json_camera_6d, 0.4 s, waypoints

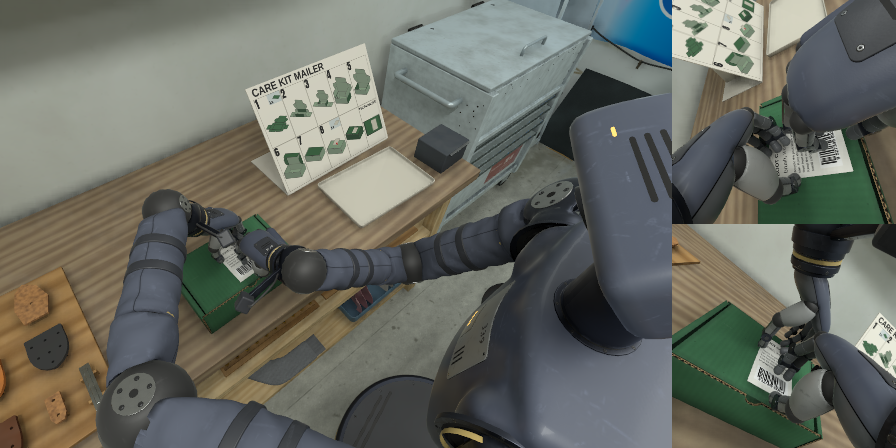R -176 86 762, -25 42 87, -63 -75 18, 21, tips 15 29 124, 24 64 125, 6 65 125, -10 40 66, -21 39 60. L -237 58 793, -10 70 71, -45 60 -66, 38, tips 15 -21 124, 21 -74 125, 4 -73 126, -12 -73 122, -27 -75 109. Base. Camera 1578, 4 -63 -78
{"right": {"position": [-0.176, 0.086, 0.762], "rotation": [-0.736, 0.505, -0.451, -0.630, -0.754, 0.184], "gripper": 0.021, "thumb": [0.015, 0.029, 0.124], "index": [0.024, 0.064, 0.125], "middle": [0.006, 0.065, 0.125], "ring": [-0.010, 0.040, 0.066], "little": [-0.021, 0.039, 0.060]}, "left": {"position": [-0.237, 0.058, 0.793], "rotation": [0.889, 0.384, -0.250, -0.446, 0.604, -0.660], "gripper": 0.038, "thumb": [0.015, -0.021, 0.124], "index": [0.021, -0.074, 0.125], "middle": [0.004, -0.073, 0.126], "ring": [-0.012, -0.073, 0.122], "little": [-0.027, -0.075, 0.109]}, "base": [0.000, 0.000, 0.000]}

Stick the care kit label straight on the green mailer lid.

{"right": {"position": [-0.150, 0.076, 0.733], "rotation": [-0.735, 0.506, -0.451, -0.632, -0.753, 0.184], "gripper": 0.026, "thumb": [0.015, 0.027, 0.124], "index": [0.024, 0.068, 0.125], "middle": [0.006, 0.067, 0.125], "ring": [-0.010, 0.040, 0.065], "little": [-0.022, 0.040, 0.059]}, "left": {"position": [-0.238, 0.066, 0.800], "rotation": [0.886, 0.380, -0.266, -0.452, 0.580, -0.678], "gripper": 0.044, "thumb": [0.015, -0.021, 0.124], "index": [0.021, -0.083, 0.127], "middle": [0.004, -0.077, 0.128], "ring": [-0.012, -0.074, 0.122], "little": [-0.027, -0.076, 0.109]}, "base": [0.000, 0.000, 0.000]}
